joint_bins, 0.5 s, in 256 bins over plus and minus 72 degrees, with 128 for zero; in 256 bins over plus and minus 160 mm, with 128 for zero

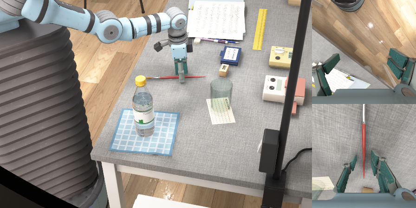R joints 50 7 37 3 -84 24, 528 -278 19, 6 -3 -100, 49 87 0, 39. L joints 65 0 44 0 -109 0, 551 213 176, 0 0 -100, 0 100 0, 120. Torso joints 337. Camera -181 -1460 1081, 34 67 -66, 87 -49 -5

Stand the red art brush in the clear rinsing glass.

127 128 129 128 128 128 0 128 128 129 128 128 128 255 128
